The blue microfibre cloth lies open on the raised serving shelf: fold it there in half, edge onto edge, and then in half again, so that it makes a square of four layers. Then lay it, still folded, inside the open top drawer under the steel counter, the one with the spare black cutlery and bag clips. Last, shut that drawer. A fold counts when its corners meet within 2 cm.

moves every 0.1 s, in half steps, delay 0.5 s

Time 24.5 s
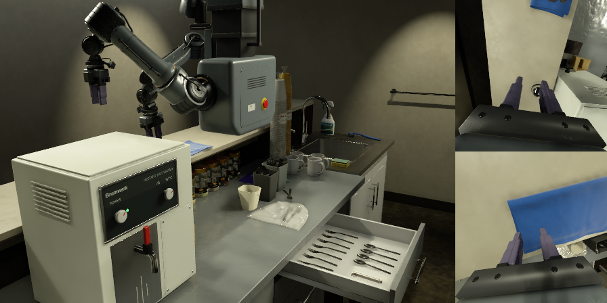C516 R419608691508599511562486577036e462505728 L375556646501600500579500439036e407484578

R485544476
R484554473
R487552480
R494544489
R499536496
R498528498
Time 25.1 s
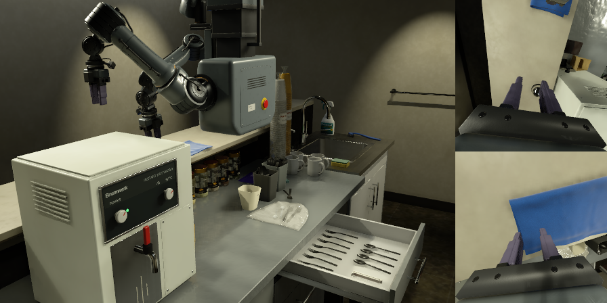C516 R418611689508599511562486577036e461507726 L375556646500600500579500439036e407484579

R500516500
hold
hold
R500502502500500500492
hold
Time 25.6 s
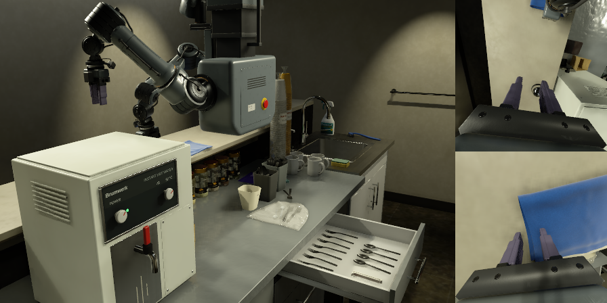C516 R415624685508599511562486577036e455517721 L375556646500600500579500439036e407484579

hold
hold
R500502500500500500492
hold
R500504498498498500492
hold
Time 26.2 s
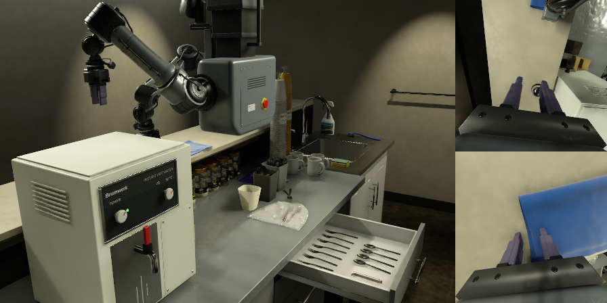C516 R415625685509599511562486577028e455518721 L375556646500600500579500439036e407484579

R502506500500500500494
R502508500
R500508498500500500496
hold
hold
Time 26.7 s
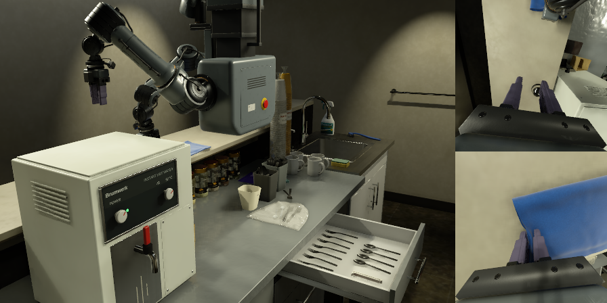C516 R415625685509599511561486578014e455518721 L375556646500600500579500439036e407484579

R502508500
R502508500498500502497
hold
R502508500500500500500
hold
hold
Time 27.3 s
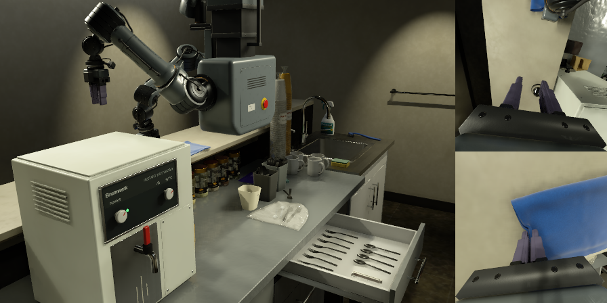C516 R415625685509599512562485577007e455518721 L375556646500600500579500439036e407484579

R506486503
R509468507
R513448518
R518430525
R527426536500500500497
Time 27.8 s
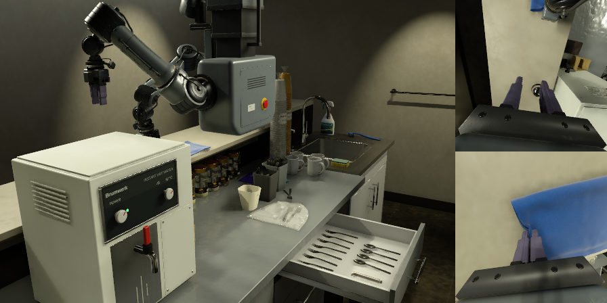C516 R415625685509599511562486577006e455518721 L375556646500600500579500439036e407484579

R536430546
R542440555
R547450562e554458555
R551460564e558464555
R552470569e560474558
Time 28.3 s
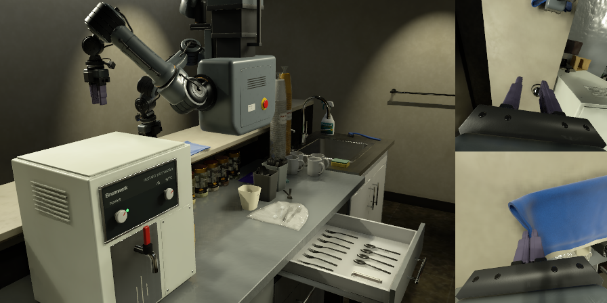C516 R418614688508599511562486577005e459510726 L375556646500600500579500439036e407484579

R556482573e562482560
R558492573e564490560
R556504571496500501500e571502565
R552516569491500505500
R551528566488502510500 L500500500
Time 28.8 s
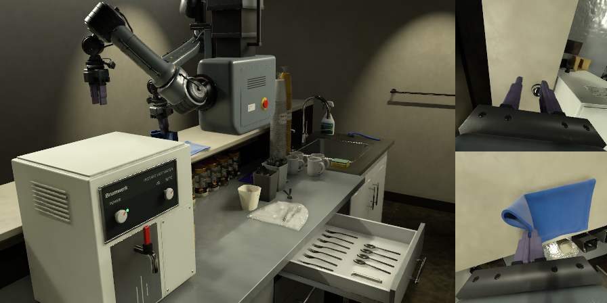C516 R431598705508599511562486578005e477497745 L375556646500600500579500439036e407484578

R545542561486502512500
R541554551489500508500
R532562541
R522560530e515532522
R513554518e500524512
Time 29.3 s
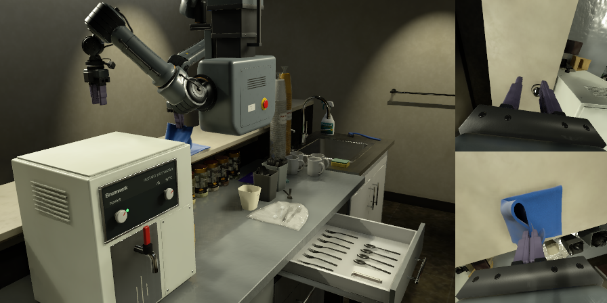C516 R445598723506600508562490578005e493498760 L375556646501600500579500439036e407484578

R508544511
R507534507e502530514
R503518505
hold
hold
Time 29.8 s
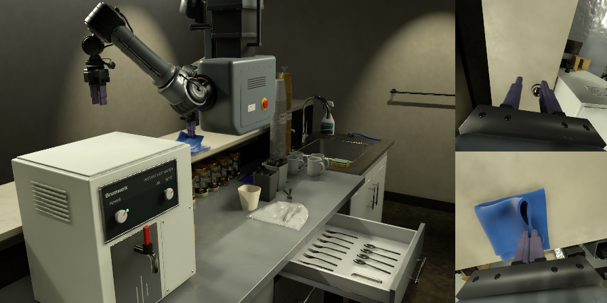C516 R455612736500600500563500578005e508509774 L375556646501600500579500439036e407484578

hold
R499484496
R500466490
R500456488
R498452488
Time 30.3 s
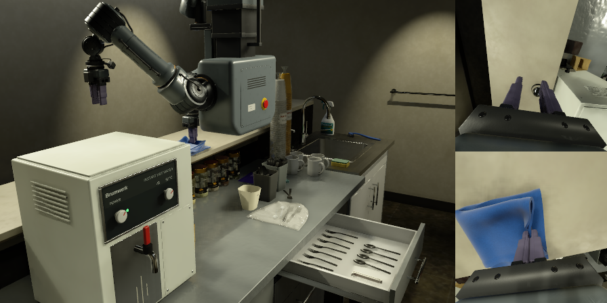C516 R456620738500600500563500578005e508514776 L375556646500600500579500439036e407484579

R498456490
R497468491
R499484494
hold
hold
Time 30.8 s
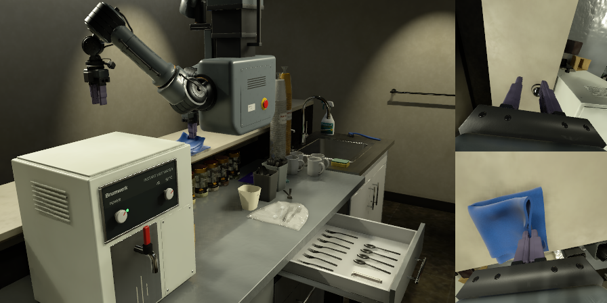C516 R456612736500600500563500578005e509511776 L375556646500600500579500439036e407484579

hold
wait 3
R491488491
R479476479
R467468465e467474475
R459464451e456470467
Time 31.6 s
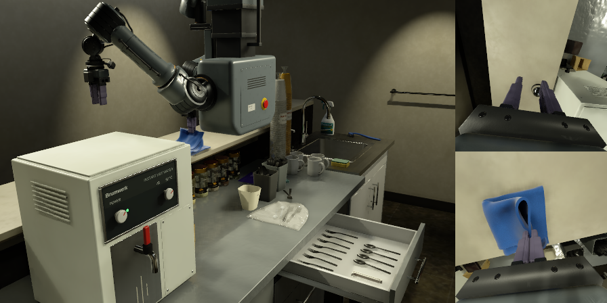C516 R456606734500600500563500578005e510507774 L375556646500600500579500439036e407484579

R452466440e447474462
R447470433498500502500e444480457
R444480431
R444490431
R444502431
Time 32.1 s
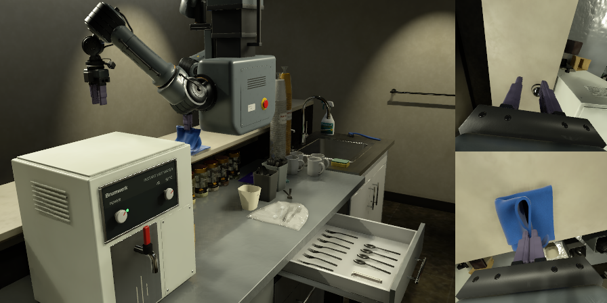C516 R450601729500600500563499578005e506504771 L375556646500600500579500439036e407484579

R444512431
R446522431e434510441
R447530433
R450540440
R454550442
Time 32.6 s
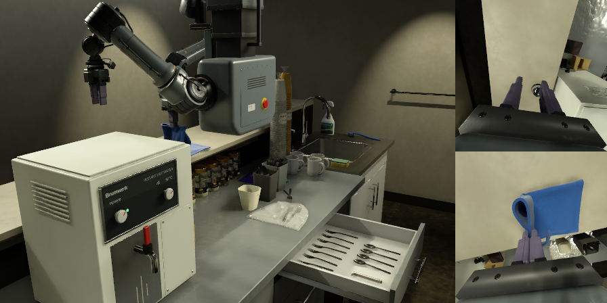C516 R435595710500600500563500578005e489499759 L375556646500600500579500439036e407484579

R461556452
R469560461
R480558475
R486552484
R492542489
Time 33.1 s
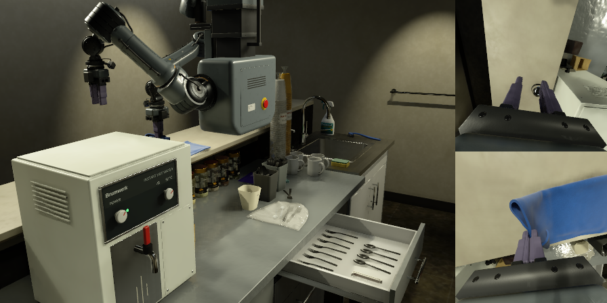C516 R421604692500600500563500578005e471504743 L375556646500600500579500439036e407484579

R495532493
R497516495
hold
R500500500
hold
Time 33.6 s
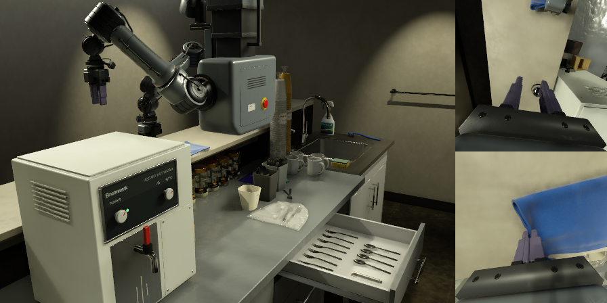C516 R414619684500600500563500578005e460515733 L375556646500600500579500439036e407484579

R500500500500500500531
hold
hold
hold
hold
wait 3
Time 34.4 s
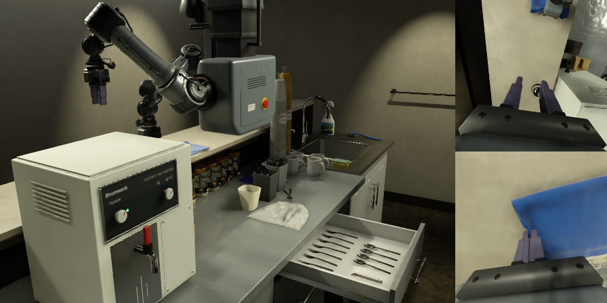C516 R414622683500600500563500578005e458518732 L375556646500600500579500439036e407484578

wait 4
R500498500
R500484500
R502470500502500498500
R516464498509500493500e503468478
R529466494514500490500e500464462
R531474495514500488500e497474463
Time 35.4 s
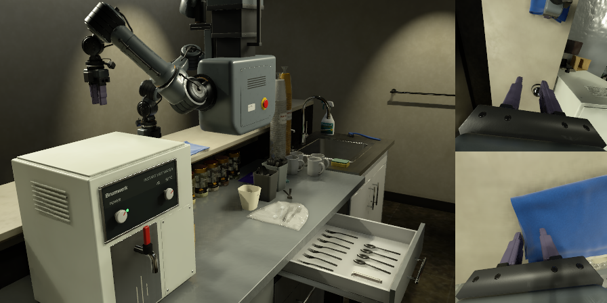C516 R414622683500600500563500578036e459518732 L375556646500600500579500439036e407484578

R525484496512500490500
R514494498507500495500
hold
hold
hold
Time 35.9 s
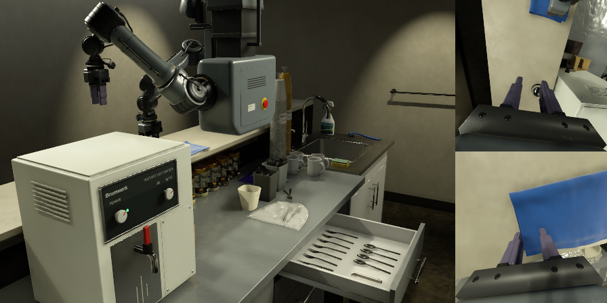C516 R417615683504600505563493578036e459512728 L375556646500600500579500439036e407484578

R493510491
R486520484
R481530479
R479536481
R484536485500502500500
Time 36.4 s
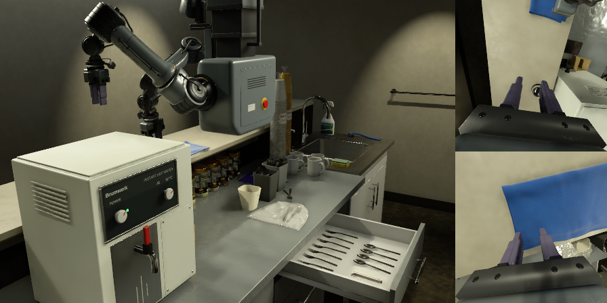C516 R421613682508599511562486577036e459510724 L375556646500600500579500439036e407484579

R493532491
R498528498500500500500
R500522500
R500512500
hold
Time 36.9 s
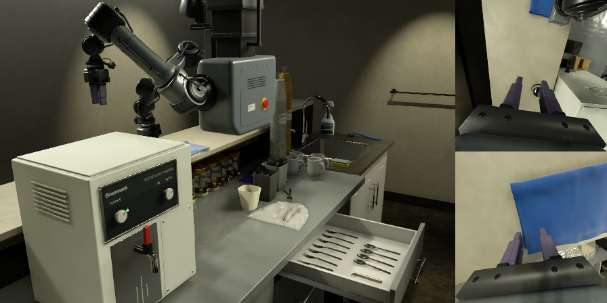C516 R417619678509599511562486577036e455515719 L375556646500600500579500439036e407484579

hold
R500502500500500500492
hold
hold
hold
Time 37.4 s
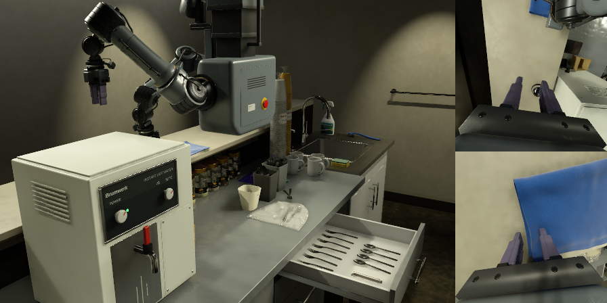C516 R416625677509599511562486577036e453519717 L375556646500600500579500439036e407484579

R500502500500500500492
R500504500
R500508500500500500492
R500508500
R500508498498500500494
hold
R502508498500500502497
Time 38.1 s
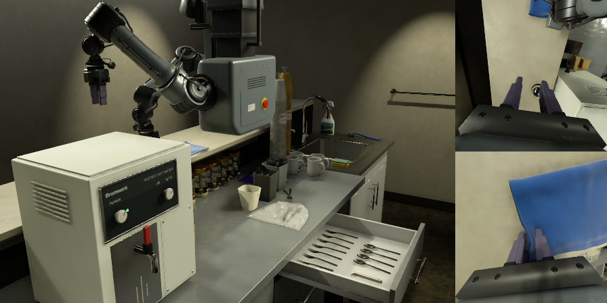C516 R416625677509599511562485577020e453519717 L375556646500600500579500439036e407484578

hold
R502508498498498500500
hold
R502508498498500500497
hold
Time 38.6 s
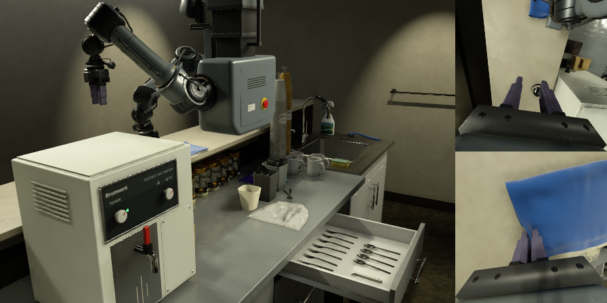C516 R416625677509599512563485576008e453520717 L375556646500600500579500439036e407484579

hold
R504488503
R509472505
R514452514500500500497
R519436523
R527432534
R536434544
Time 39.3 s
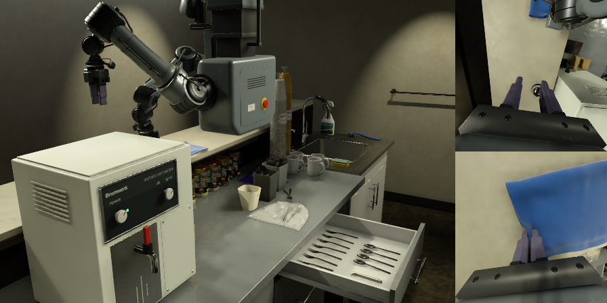C516 R416625677509599512562485577007e453519717 L375556646500600500579500439036e407484578

R543442551
R548452556
R552462560e554464561
R553470563e559456551
R555480565e562456546
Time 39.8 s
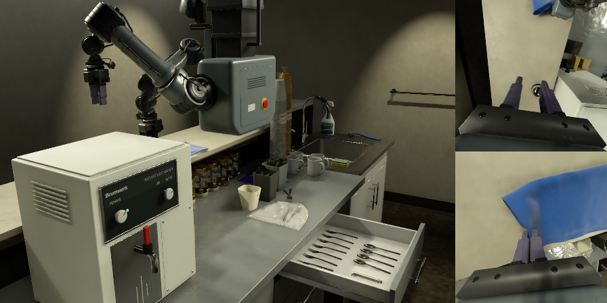C516 R420612682509599511562486577006e459510725 L375556646500600500579500439036e407484578

R557488565e561472552
R557498565498500502500e563490562
R555508565495500503500e566502569
R550516560491500507500e571522578
R541520549486500510500e577536580
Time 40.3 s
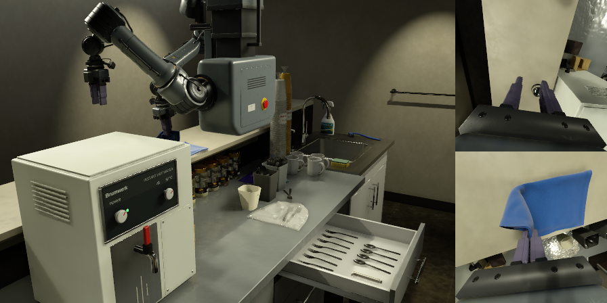C516 R435598700509599511562486577006e476496743 L375556646500600500579500439036e407484578

R531520535486502510500
R521516523491502507500
R510508512495500503500
hold
hold
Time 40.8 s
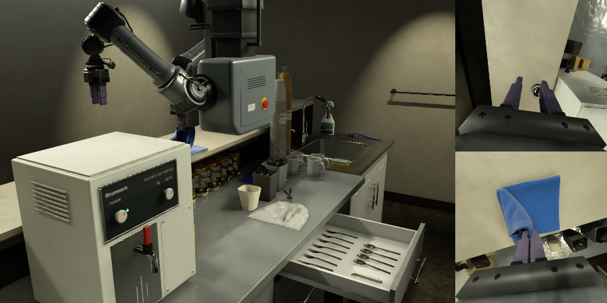C516 R449599716505600507563491577006e492497759 L375556646500600500579500439036e407484578

hold
R507510509
R513524520
R520538525
R520544525
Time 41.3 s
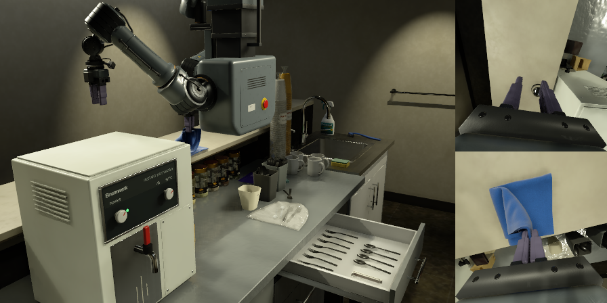C516 R454603721500600500563500577006e503503769 L375556646500600500579500439036e407484578

R517546521
R512546514
R507540509
R505530505e493512503
R502516502
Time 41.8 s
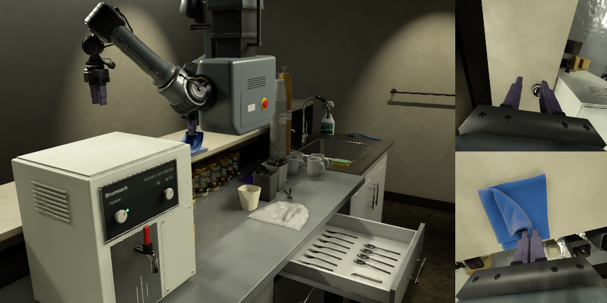C516 R457609726500600500564500577006e505506771 L375556646500600500579500439036e407484579

hold
hold
hold
R498500502500500502524
R495500503
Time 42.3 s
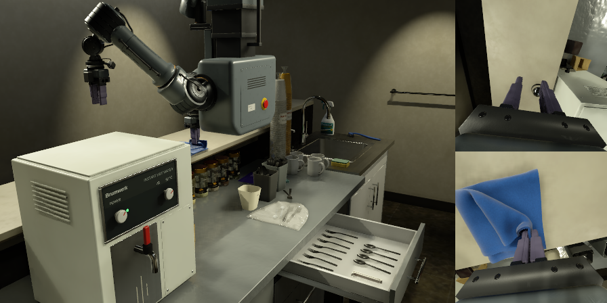C516 R460619729500600500563500577006e504513775 L375556646500600500579500439036e407484579

R498500502500500500500
hold
hold
R500498500
R500482500
R498466500500502500500
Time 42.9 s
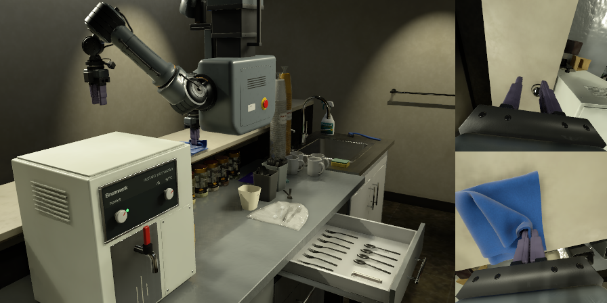C516 R459619729500600500563500577006e504513775 L375556646500600500579500439036e407484578

R491456493500510500500
R484456483500518500500
R477470478500526500500
R471486475500530500500
R470494473500532500500
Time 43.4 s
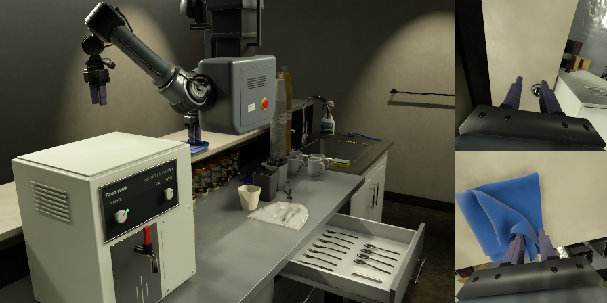C516 R459617729500600500564500577030e505512775 L375556646500600500579500439036e407484578

R474496474500532500500e467494481
R479498479500526500500e474494484
R484498485500518500500
R491500493
R498500498
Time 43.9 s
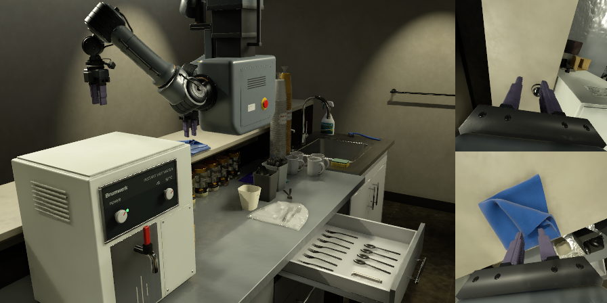C516 R453609724499600500579500562030e502507771 L375556646500600500579500439036e407484579

hold
hold
R513502508498492502508
R528504516495484505500
R541504524493476507500
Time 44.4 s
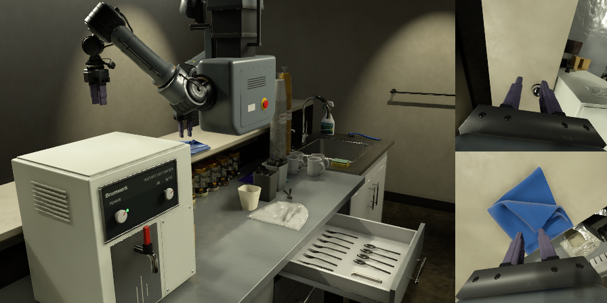C516 R449608720500600500588500547030e496507768 L375556646500600500579500439036e407484579

R548504528493472507500
R552506528493470509500
R552508528493470507500e588520532
R545516525495474507500
R533528519497480506500e555540523
R521536511498488502500e529548521
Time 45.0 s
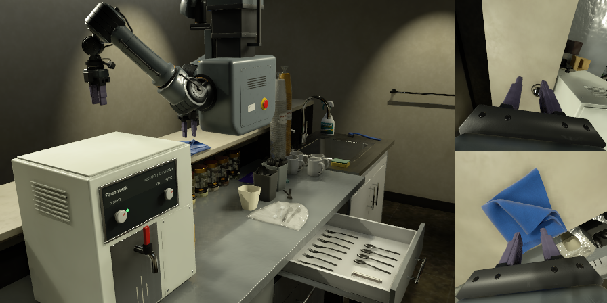C516 R456609724496600496581506559038e509509775 L375556646500600500579500439036e407484578

R509538505498494500500
R502536502
R498534500
R493524495
R487512490
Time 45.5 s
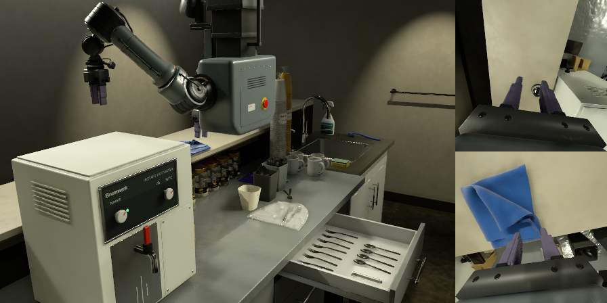C516 R468614730491599489564514576038e527519782 L375557646501600500579500439036e407484578

R485504490
R485500490
R485500490
R487500490
hold
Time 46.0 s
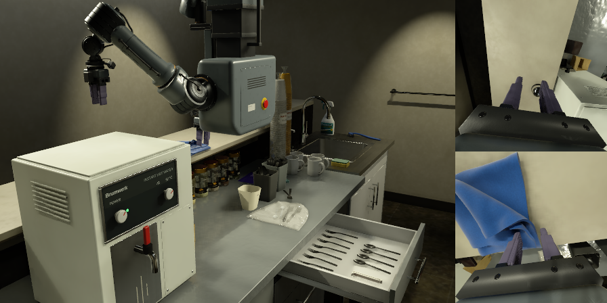C516 R467622730492599489563514576038e522523783 L375556646500600500579500439036e407484579

hold
R500500500
hold
R500500500500500502492
hold
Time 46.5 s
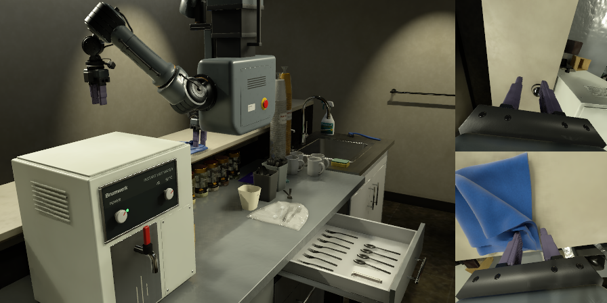C516 R464622728492599489563514576038e518523782 L375556646500600500579500439036e407484579

R500500500
hold
R500500500500500498492
hold
R500500500500500500492
hold
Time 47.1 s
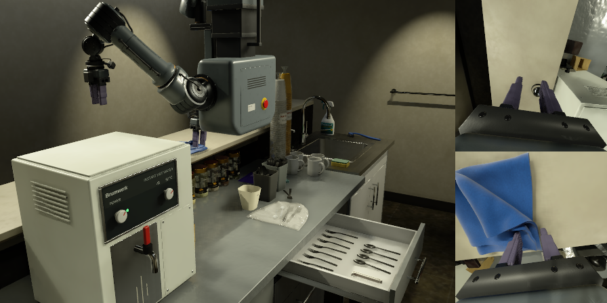C516 R464622727491599489563515576038e518523782 L375556646500600500579500439036e407484578

R500500500500500500492
hold
R500500500500500500496
hold
R500502500502500500497
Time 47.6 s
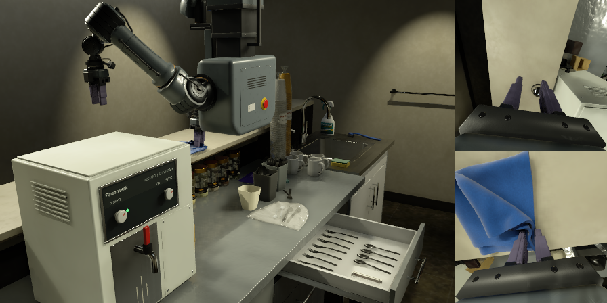C516 R463622727491599489563514576017e518523782 L375556646500600500579500439036e407484578

hold
R502500500500500500497
hold
R500502500
hold
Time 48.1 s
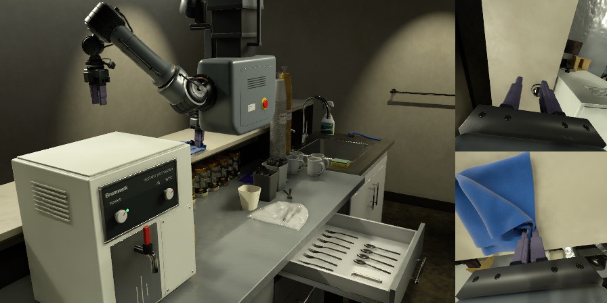C516 R463622727491599489563515576007e518523782 L375556646500600500579500439036e407484578

hold
R493486491505502497500
R485472481509502491500
R474458470512504490500
R467450463514504488500
